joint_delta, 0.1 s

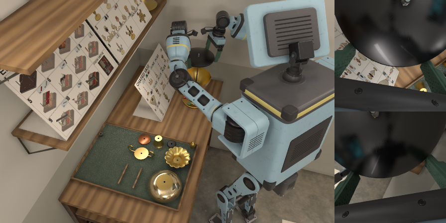R joints 93 14 -65 69 82 -101 -24, 545 -61 345, 4 18 -98, 97 -22 0, 110. L joints 94 10 -59 51 77 -106 -63, 580 94 343, -4 -18 -98, -97 22 0, 110. Torso joints 517. Base. Camera -424 819 1274, 58 -35 -74, -52 -85 -1

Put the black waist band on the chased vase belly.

R493497502505497516509499 L493497504507507506504499 B500500500
